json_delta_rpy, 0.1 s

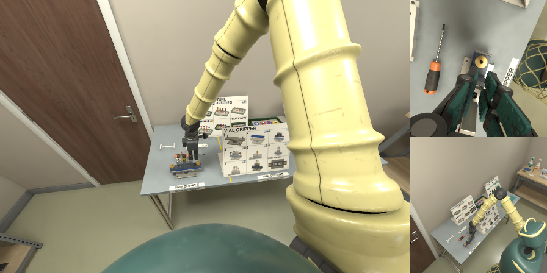R 618 -75 152, 1 0 -100, -99 12 -1, 14. Camera 131 -20 750, 71 -18 -68, -24 -97 0

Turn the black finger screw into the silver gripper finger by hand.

{"arm": {"position": {"x": 3.0, "y": 0.8, "z": 0.1}, "grip": 0.12}}
